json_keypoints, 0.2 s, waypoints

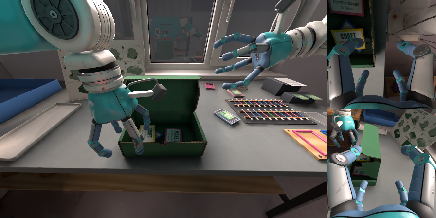R 469 -159 970, 15 93 -35, 80 -32 -50, 96, tips 0 -55 123, 55 0 123, 0 54 123, -54 0 123. L 332 81 842, -5 -11 -99, -70 -70 11, 80, tips 0 45 123, 51 0 123, 0 -48 123, -46 0 123. Base. Head 0 35. Camera 166 -1 1041, 82 0 -57, 0 -100 0
{"right": {"points": [451.1, -270.1, 1011.8, 422.7, -140.5, 999.6, 515.9, -177.5, 941.1], "thumb": [0.0, -55.3, 123.3], "index": [54.8, 0.0, 123.4], "middle": [0.0, 54.2, 123.1], "ring": [-54.2, 0.0, 123.2]}, "left": {"points": [337.2, 94.2, 961.2, 296.4, 46.2, 847.5, 366.7, 116.1, 836.5], "thumb": [0.0, 45.3, 122.7], "index": [51.1, 0.0, 123.0], "middle": [0.0, -47.8, 123.1], "ring": [-45.6, 0.0, 123.1]}, "base": [0.0, 0.0, 0.000], "head": [-0.001, 0.611]}

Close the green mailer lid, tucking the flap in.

{"right": {"points": [451.0, -229.5, 1068.1, 417.6, -114.3, 1009.2, 520.7, -161.1, 976.9], "thumb": [0.0, -56.0, 123.3], "index": [56.0, 0.0, 123.2], "middle": [0.0, 55.2, 122.9], "ring": [-55.4, 0.0, 123.0]}, "left": {"points": [342.0, 170.7, 969.4, 306.9, 103.8, 865.8, 370.2, 164.4, 844.5], "thumb": [0.0, 41.3, 122.7], "index": [40.1, 0.0, 123.0], "middle": [0.0, -42.8, 123.1], "ring": [-40.6, 0.0, 123.1]}, "base": [-0.6, 0.0, 0.000]}
